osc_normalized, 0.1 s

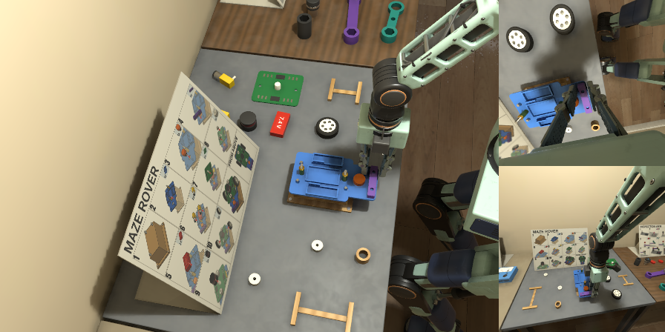R 312 106 90, 0 0 -100, -98 -22 0, 27. Base. Camera 218 757 1140, 28 -44 -85, -90 -42 -8

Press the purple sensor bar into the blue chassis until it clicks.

[0.000, 0.000, 0.000, 0.000, 0.000, 0.000, 0.59, 0.000, 0.000, 0.000]
